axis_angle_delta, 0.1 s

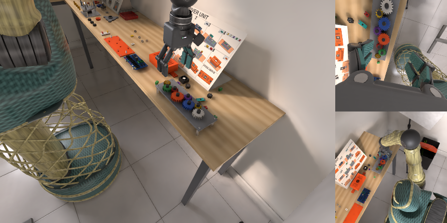R 463 -403 226, -1 0 -100, -100 3 1, 90. Base. Camera 128 -789 568, 42 50 -75, 81 -58 7

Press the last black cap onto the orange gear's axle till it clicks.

done
